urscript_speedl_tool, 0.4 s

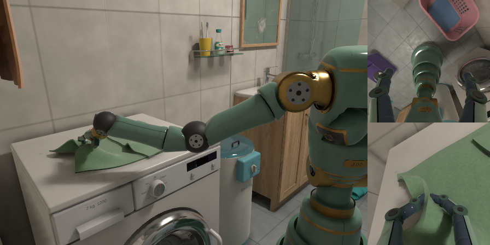R -323 301 767, -59 55 59, 80 34 49, 0, tips 0 -6 94, 0 4 94. L 415 182 324, 0 100 0, -100 0 7, 83, tips 0 50 96, 0 -49 97. Camera 1204, -1 30 95, 100 3 0

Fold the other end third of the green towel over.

speedl(in_tool([0.017, 0.038, -0.002, -0.04, 0.04, 0.25]), a=5) # right
rq_move(255) # right
set_thumb([0.000, 0.000, 0.000]) # right
set_index([0.000, 0.000, 0.000]) # right
speedl(in_tool([0.000, 0.000, 0.000, 0.00, 0.00, 0.00]), a=5) # left
rq_move(0) # left
set_thumb([0.000, 0.000, 0.000]) # left
set_index([0.000, 0.000, 0.000]) # left
